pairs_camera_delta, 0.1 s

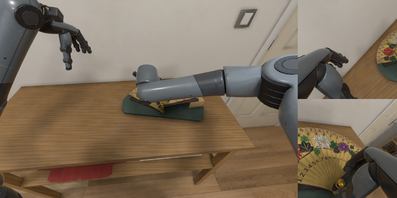R 69 5 650, 0 70 71, 82 -41 40, 38, tips 17 19 124, 26 74 125, 6 74 125, -13 40 67. L -249 -147 457, 0 70 71, -14 70 -70, 96, tips 17 13 122, 29 -106 123, 6 -107 125, -18 -107 121. Base. Head 8 45. Camera 567, 0 -70 -71

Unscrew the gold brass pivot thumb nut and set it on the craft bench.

R: position x=+0 y=+2 z=+1 rotation rx=+0.1 ry=+0.0 rz=+0.0 grip=-6 thumb thumb_x=+0 thumb_y=+1 thumb_z=+0 index index_x=+0 index_y=-2 index_z=+0 middle middle_x=+0 middle_y=-3 middle_z=+0 ring ring_x=+0 ring_y=+0 ring_z=-1 | L: position x=+0 y=+0 z=+0 | base forward=+0 left=+0 turn_left=+0.0
